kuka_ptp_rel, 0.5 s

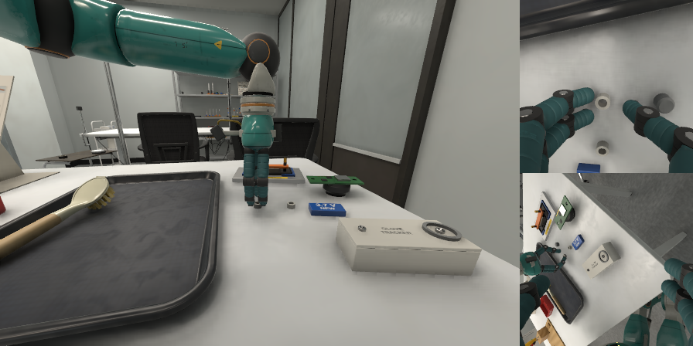R joints 155 116 -119 124 -53 59 -40, 436 -257 960, 23 60 -77, -27 -72 -64, 109, tips 0 -64 145, 12 63 146, -12 62 147. L joints 103 65 -76 107 -89 83 84, 489 168 775, -5 -2 -100, 94 33 -5, 27, tips 0 24 146, 12 -20 147, -12 -19 146. Torso joints 356. Base. Head 22 17. Camera 178 36 922, 88 36 -29, 38 -92 0

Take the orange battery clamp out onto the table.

R: GRIP(109.8)
L: PTP_REL {A1 3.91, A2 -1.63, A3 2.20, A4 -9.63, A5 3.73, A6 4.89, A7 -7.11}
L: GRIP(24.8)
L: SET_thumb({thumb_x 0.0, thumb_y -1.6, thumb_z -0.7})
L: SET_index({index_x 0.0, index_y -1.4, index_z 0.0})
L: SET_middle({middle_x 0.0, middle_y -1.2, middle_z 1.1})
